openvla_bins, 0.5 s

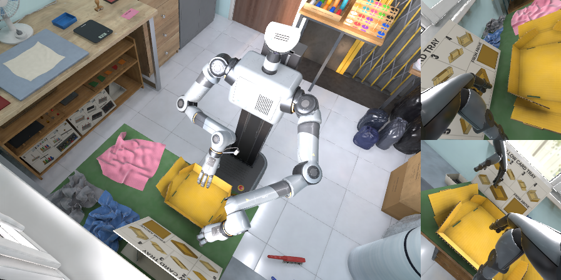R 2 178 1282, -7 51 86, -45 75 -48, 96, tips 17 -13 122, 29 101 125, 6 106 124, -18 105 121. L 17 402 1107, 10 51 85, 98 -17 -1, 96, tips 16 13 122, 29 -105 124, 6 -107 124, -18 -107 121. Base. Camera 1274, 8 -53 -84

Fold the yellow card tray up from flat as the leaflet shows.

116 166 162 146 138 129 255 128 128 128 128 128 128 128 128 128 128 128 128 121 141 184 128 136 129 255 128 128 128 128 128 128 128 128 128 128 128 128 128 128 128
